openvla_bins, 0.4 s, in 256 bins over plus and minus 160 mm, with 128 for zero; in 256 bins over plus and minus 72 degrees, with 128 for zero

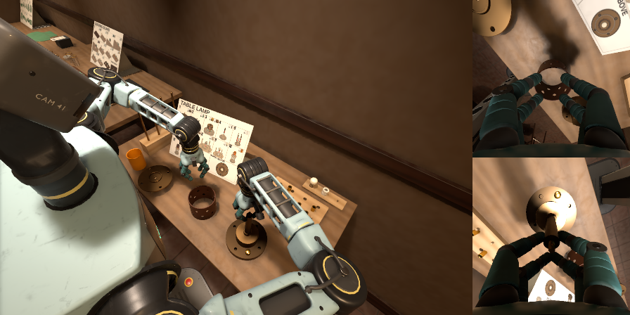R 39 190 749, -3 69 72, -94 23 -25, 15, tips 17 -15 130, 19 16 130, -19 5 127, -19 -5 127. L -162 62 856, -2 69 72, 95 -22 24, 26, tips 19 21 131, 19 -21 131, -19 -21 131, -19 21 131. Base. Camera 857, 2 -69 -72

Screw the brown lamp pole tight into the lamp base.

128 126 126 128 128 128 57 127 113 132 129 151 137 128 143 135 128 113 135 89 89 142 133 141 141 40 128 128 128 128 129 128 128 129 128 128 127 128 128 128 128
